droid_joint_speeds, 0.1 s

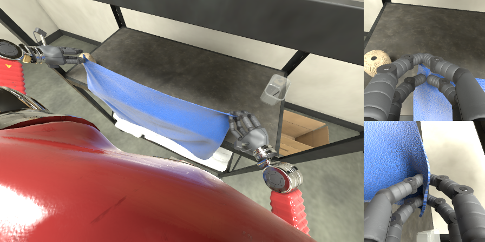R joints -21 21 -17 137 41 -31 -11, 383 -63 999, 73 66 -18, 31 -9 95, 0, tips 18 -6 147, 18 7 147, -18 6 147, -18 -5 147. L joints -19 43 56 90 -97 66 -129, 384 712 1023, 84 -4 -53, -1 -100 7, 0, tips 18 3 146, 18 -6 147, -18 -4 147, -18 12 145. Torso joints 521. Head 25 63. Camera 76 27 1425, 41 19 -89, 42 -91 0

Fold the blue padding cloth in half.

[0.00, 0.00, 0.00, 0.00, 0.00, 0.00, 0.00, 1.00, 0.000, 0.000, 0.000, 0.000, 0.000, 0.000, 0.000, 0.000, 0.000, 0.000, 0.000, 0.000, 0.00, 0.00, 0.00, 0.00, 0.00, 0.00, 0.00, 1.00, 0.000, 0.000, 0.000, 0.000, 0.000, 0.000, 0.000, 0.000, 0.000, 0.000, 0.000, 0.000, 0.000, 0.00, 0.00]
